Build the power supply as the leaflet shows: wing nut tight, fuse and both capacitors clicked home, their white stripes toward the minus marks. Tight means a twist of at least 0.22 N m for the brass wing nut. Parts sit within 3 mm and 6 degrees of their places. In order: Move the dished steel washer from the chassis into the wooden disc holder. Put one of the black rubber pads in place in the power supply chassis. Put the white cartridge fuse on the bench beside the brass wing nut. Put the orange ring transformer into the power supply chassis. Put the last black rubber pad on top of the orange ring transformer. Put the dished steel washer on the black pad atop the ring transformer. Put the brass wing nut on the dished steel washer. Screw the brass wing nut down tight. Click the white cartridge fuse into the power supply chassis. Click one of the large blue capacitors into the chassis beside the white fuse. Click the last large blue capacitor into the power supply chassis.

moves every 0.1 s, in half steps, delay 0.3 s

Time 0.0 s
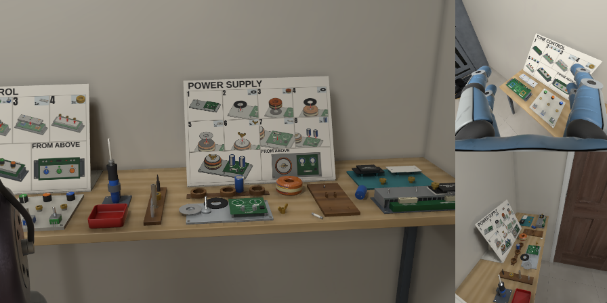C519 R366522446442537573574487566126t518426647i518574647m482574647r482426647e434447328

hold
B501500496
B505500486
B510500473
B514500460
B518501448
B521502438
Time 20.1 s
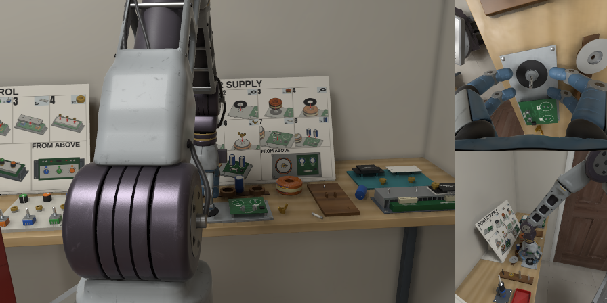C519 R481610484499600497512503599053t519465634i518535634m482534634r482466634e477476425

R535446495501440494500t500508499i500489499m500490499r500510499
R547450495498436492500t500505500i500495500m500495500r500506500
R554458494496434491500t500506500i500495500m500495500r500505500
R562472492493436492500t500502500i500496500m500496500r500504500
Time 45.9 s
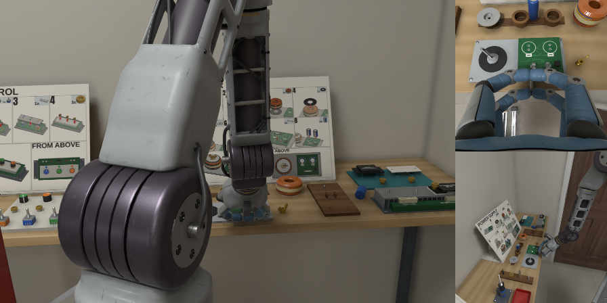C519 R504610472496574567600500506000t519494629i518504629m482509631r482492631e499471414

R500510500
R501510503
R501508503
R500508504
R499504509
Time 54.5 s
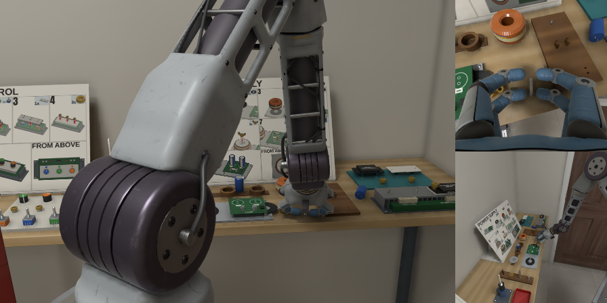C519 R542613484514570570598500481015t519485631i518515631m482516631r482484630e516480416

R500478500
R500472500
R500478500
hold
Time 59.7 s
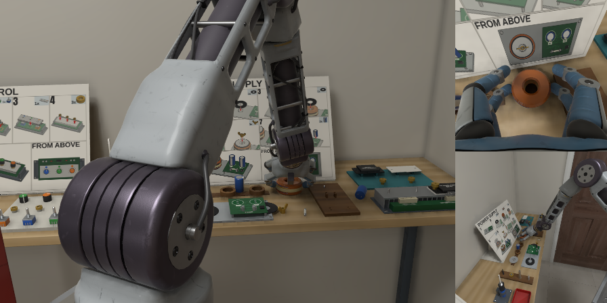C519 R537608517510564576599499488062t518461647i518540647m482540647r482460647e509487427

Rt500506499i500495499
Rt500503499i500496499m500495499r500505499
Rt500508498i500488497m500486498r500514498
Rt500513496i500480494m500476496r500524496
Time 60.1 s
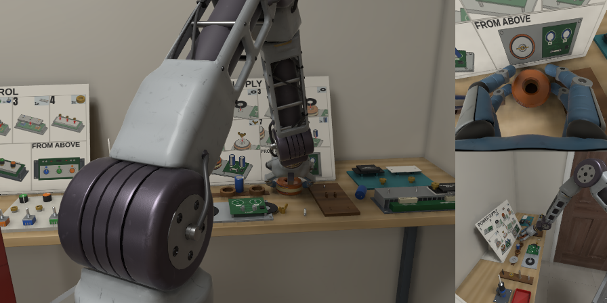C519 R537608517510564576599499488045t518469647i518530647m482541647r482458647e509487427

Rt500516495i500477492m500471494r500529494
Rt500511496i500484494m500471493
Rt500503499i500495498m500474494r500526494
Rt500486505i500522507m500487500r500513500
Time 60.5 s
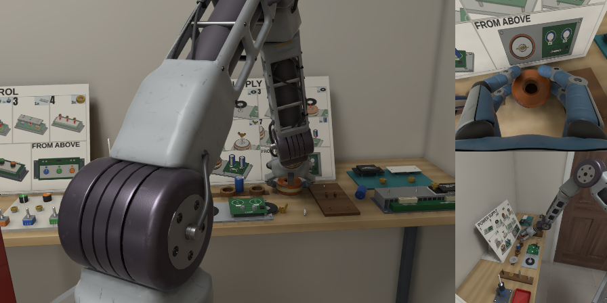C519 R537608518510564576599499488013t518482643i518511641m482539646r482461646e509487427

Ri500523508m500485500r500515500
Rm500483500r500518500
Rm500481498r500520498
Rm500479497r500522497
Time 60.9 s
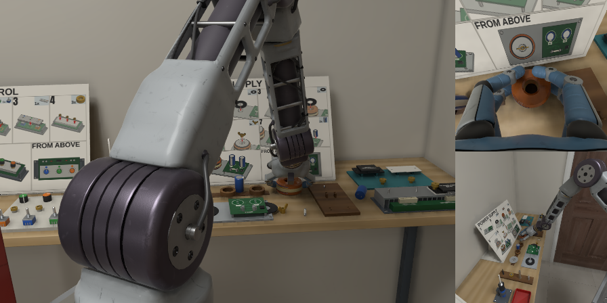C519 R537608517510564576599499488029t518476646i518521645m482539647r482460647e509487427

R501498503m500477496r500524496
R501496503m500475495r500526495
R500490500m500473495r500528494
R499484497m500471494r500530493
R493472492497502505500m500469493r500532492
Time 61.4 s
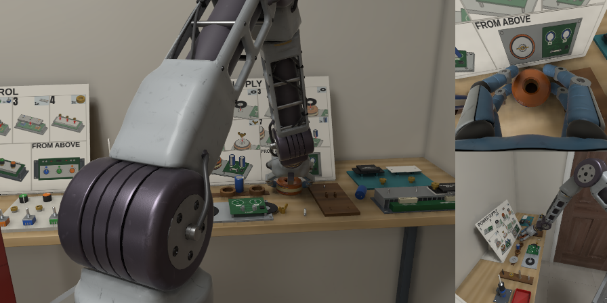C519 R537607517510564576599499488039t518472647i518527647m482539648r482461648e509486427

R485464482491506511500m500467492r500533492
R463464472482510515500m500465491r500535490
R446472466473516519500m500463490r500537489
R448478470475516516500m500462489r500538488
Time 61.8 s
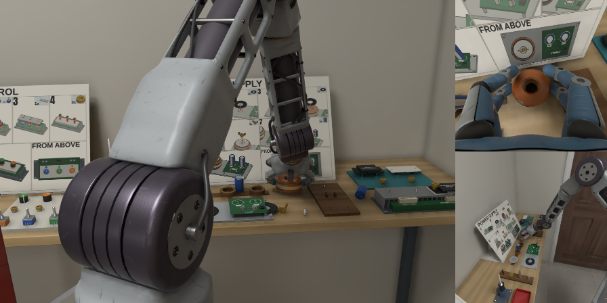C519 R536604516509565575599502487039t518472647i518527647m482539648r482461648e507482423

R462486478483514506500m500460488r500540487
R466492483485512503500m500458486r500541486
R463492481485512503500m500457485r500543485
R461490480486514501500m500455484r500544484
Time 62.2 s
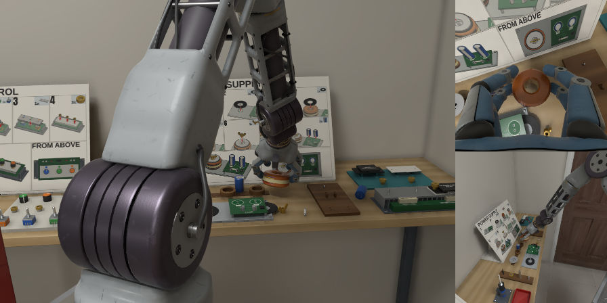C519 R526599510508578563597510476039t518472647i518527647m482539648r482462648e499474418

R444490473484520495500m500454483r500545483
R435488465484524491500m500453483r500546483
R438488467491522488500
R451492472499516486500
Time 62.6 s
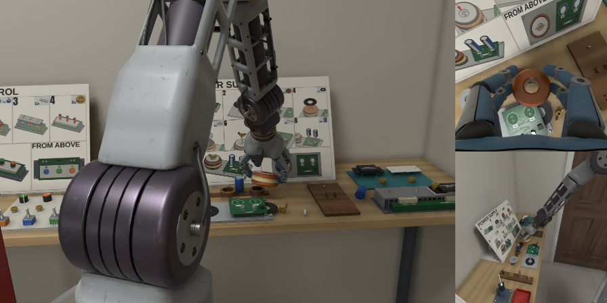C519 R518598505513584553593508465039t518472647i518527647m482539648r482462648e490470416

R457492478503514488500
R455492474505514487500
R441490466510516483500
R429488459518516480500
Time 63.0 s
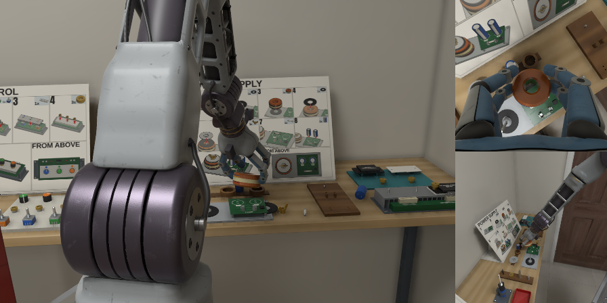C519 R506596499528584546588498452039t518472647i518527647m482539648r482462648e480467414

R425488457528512484500
R432494461530506487500
R445504471526502494500
R463512481517500498500
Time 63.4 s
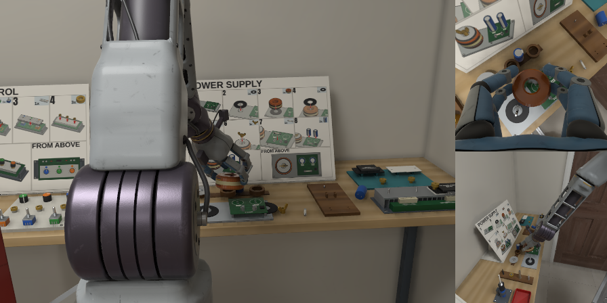C519 R493594491543575550581493442039t518472647i518527647m482539648r482462648e467465412

R483508490509500501500
R496502495502500501500
hold
hold
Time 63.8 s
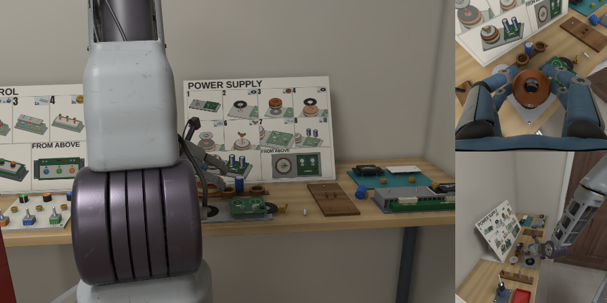C519 R483595486547564561580499440039t518472647i518527647m482539648r482462648e460467414

R498514496497500501500
R494530494496500502500
R496540495
R498540496499500502500
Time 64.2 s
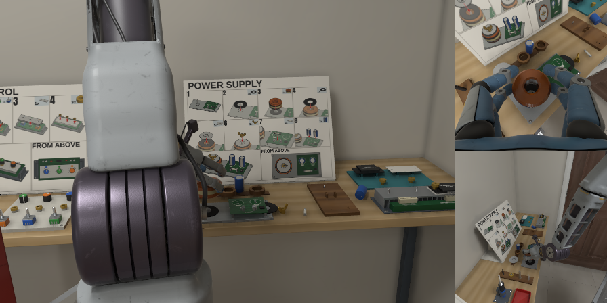C519 R483595486547564561580500440039t518472647i518527647m482539648r482462648e460468414

R498536499
R500526500
R500514500
hold
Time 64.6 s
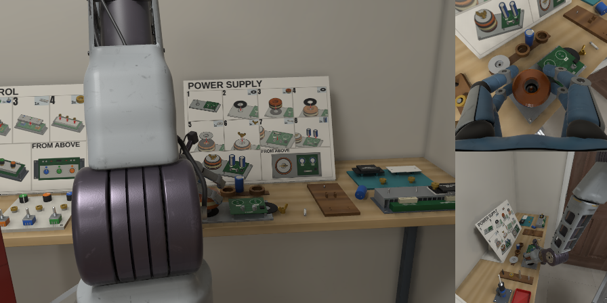C519 R482604485546565560580500440039t518472647i518527647m482539648r482462648e458473421

Rr500546483
hold
Rm500477496r500522496
Rm500511500r500489500
hold
Rm500511500r500489500
R500502500m500511499r500489499
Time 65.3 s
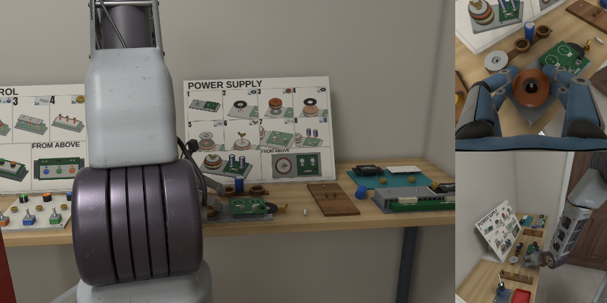C519 R482606485546565560580500440039t518472647i518527647m482539648r482461648e458474422

Rm500506499r500494499
Rm500502499r500497499
hold
hold
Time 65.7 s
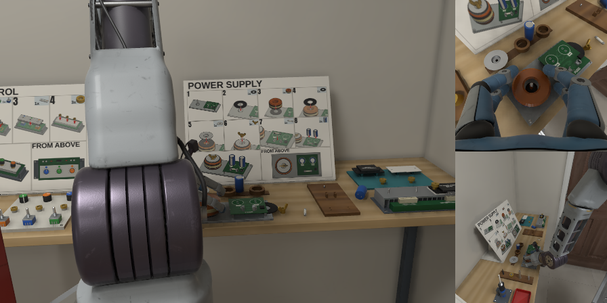C519 R482607485546566560580500440039t518472647i518527647m482552648r482448648e458475423

hold
R500478500
R500460500
R500458500
R502470501
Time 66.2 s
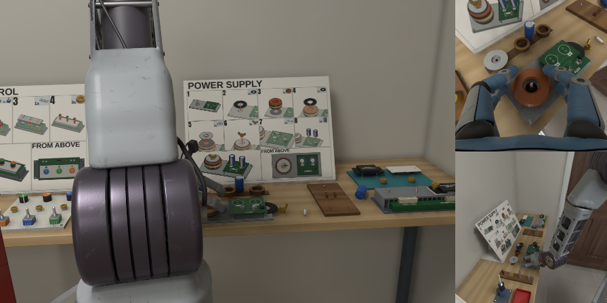C519 R482605485546566560580500440039t518472647i518527647m482553647r482447647e458473421

R500484500
hold
hold
hold
